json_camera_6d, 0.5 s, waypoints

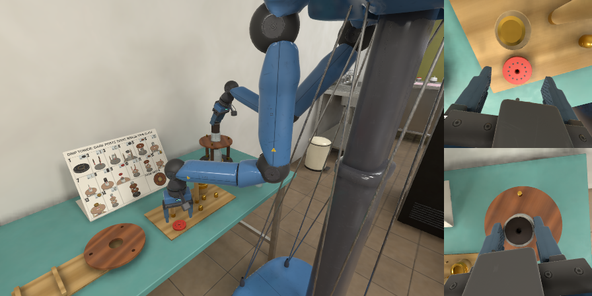R -36 -149 1287, -38 68 63, 62 -31 72, 47. L -168 262 879, -5 85 53, 95 -12 29, 78. Base. Camera 662, 1 -91 -41
{"right": {"position": [-0.036, -0.149, 1.287], "rotation": [-0.685, -0.661, 0.307, 0.623, -0.313, 0.717], "gripper": 0.047}, "left": {"position": [-0.168, 0.262, 0.879], "rotation": [-0.311, -0.515, 0.799, 0.949, -0.120, 0.292], "gripper": 0.078}, "base": [0.000, 0.000, 0.000]}

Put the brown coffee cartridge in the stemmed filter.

{"right": {"position": [-0.035, -0.144, 1.288], "rotation": [-0.685, -0.661, 0.307, 0.623, -0.313, 0.717], "gripper": 0.037}, "left": {"position": [-0.168, 0.265, 0.881], "rotation": [-0.311, -0.515, 0.799, 0.949, -0.120, 0.292], "gripper": 0.078}, "base": [0.000, 0.000, 0.000]}
